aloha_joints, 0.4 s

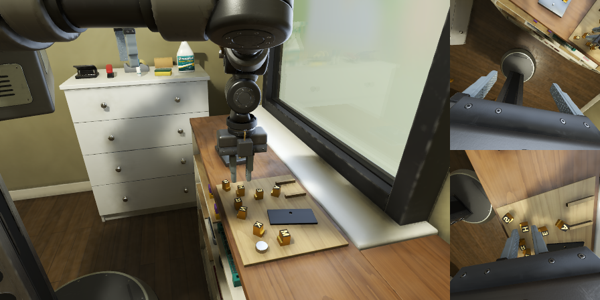R joints 93 41 -115 106 -67 -4 85, 485 -306 62, 0 0 -100, 93 -36 0, 26. L joints 137 -5 -100 120 -51 32 -137, 315 -35 323, 0 0 -100, 0 -100 0, 110. Torso joints 802. Camera 172 -784 424, 44 78 -45, 87 -50 -2
[2.384, -0.089, -1.753, 2.102, -0.898, 0.557, -2.400, 1.00, 1.628, 0.721, -2.012, 1.858, -1.173, -0.070, 1.479, 0.24, 0.802]

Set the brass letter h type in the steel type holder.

[2.384, -0.090, -1.754, 2.101, -0.898, 0.558, -2.401, 1.00, 1.601, 0.716, -2.016, 1.837, -1.155, -0.087, 1.463, 0.24, 0.802]
